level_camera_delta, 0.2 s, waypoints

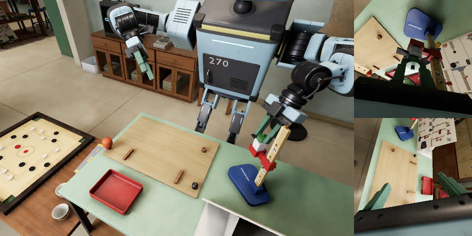R -96 333 668, 43 66 -62, -10 -64 -76, 110. L 290 412 428, -36 92 -17, 34 -3 -94, 29. Base. Camera 638, 3 63 77, 100 -4 0

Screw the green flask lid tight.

R500500500500500500500 L500500500500483500511
